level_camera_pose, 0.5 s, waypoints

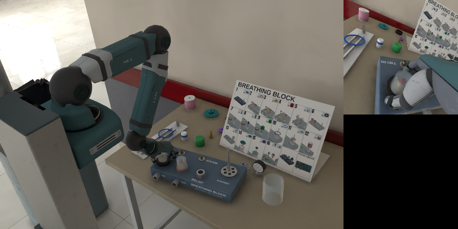R -145 926 1098, -13 96 25, 89 1 45, 50, tips 19 14 124, 21 78 126, 4 79 125. Base. Camera 996, -6 54 84, 99 12 0
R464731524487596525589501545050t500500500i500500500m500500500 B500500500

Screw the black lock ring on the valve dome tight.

R464731524487596525590501544069t494490500i500511500m500510500
